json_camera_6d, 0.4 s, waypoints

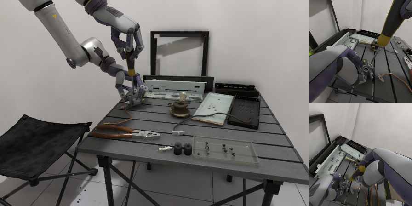R -78 -150 656, 8 78 62, 95 12 -28, 15, tips 13 35 136, 24 69 138, 6 64 138, -11 28 71. L -80 -16 770, 20 95 -23, -95 13 -28, 30, tips 17 -29 136, 24 -73 137, 6 -78 137, -11 -28 70. Camera 320, -1 -91 -40
{"right": {"position": [-0.078, -0.150, 0.656], "rotation": [0.290, -0.610, 0.738, 0.953, 0.118, -0.277], "gripper": 0.015, "thumb": [0.013, 0.035, 0.136], "index": [0.024, 0.069, 0.138], "middle": [0.006, 0.064, 0.138], "ring": [-0.011, 0.028, 0.071]}, "left": {"position": [-0.080, -0.016, 0.770], "rotation": [0.235, -0.272, -0.933, -0.952, 0.128, -0.277], "gripper": 0.030, "thumb": [0.017, -0.029, 0.136], "index": [0.024, -0.073, 0.137], "middle": [0.006, -0.078, 0.137], "ring": [-0.011, -0.028, 0.070]}}

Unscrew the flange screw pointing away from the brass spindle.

{"right": {"position": [-0.078, -0.150, 0.656], "rotation": [0.788, -0.438, 0.433, 0.598, 0.376, -0.708], "gripper": 0.000, "thumb": [0.017, 0.052, 0.131], "index": [0.023, 0.051, 0.132], "middle": [0.005, 0.061, 0.137], "ring": [-0.011, 0.027, 0.071]}, "left": {"position": [-0.080, -0.010, 0.770], "rotation": [0.235, -0.270, -0.934, -0.953, 0.126, -0.276], "gripper": 0.015, "thumb": [0.013, -0.046, 0.131], "index": [0.025, -0.070, 0.136], "middle": [0.004, -0.063, 0.131], "ring": [-0.011, -0.028, 0.071]}}
